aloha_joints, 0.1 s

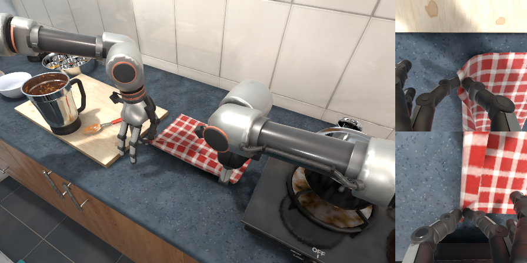R joints 91 24 -102 108 85 -74 76, 567 -58 925, 5 8 -100, 99 13 6, 0, tips 0 -7 146, 23 77 145, 0 9 148, -23 77 145. L joints 94 40 -106 90 -86 71 42, 568 191 925, 5 -7 -100, 99 -12 6, 0, tips 0 11 146, 23 -78 145, 0 -6 148, -23 -78 145. Torso joints 703. Camera 215 -164 1418, 63 35 -69, 49 -87 1
[1.641, 0.693, -1.856, 1.578, -1.504, 1.243, 0.741, 0.00, 0.000, 0.011, 0.146, 0.023, -0.078, 0.145, 0.000, -0.006, 0.148, -0.023, -0.078, 0.145, 1.588, 0.427, -1.780, 1.876, 1.482, -1.289, 1.333, 0.00, 0.000, -0.007, 0.146, 0.023, 0.077, 0.145, 0.000, 0.009, 0.148, -0.023, 0.077, 0.145, 0.703]

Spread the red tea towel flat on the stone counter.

[1.622, 0.704, -1.882, 1.651, -1.524, 1.247, 0.774, 0.00, 0.000, -0.002, 0.140, 0.023, -0.078, 0.145, 0.000, 0.011, 0.139, -0.023, -0.078, 0.145, 1.575, 0.431, -1.824, 1.962, 1.440, -1.283, 1.389, 0.00, 0.000, 0.004, 0.141, 0.023, 0.077, 0.145, 0.000, -0.009, 0.140, -0.023, 0.077, 0.145, 0.697]
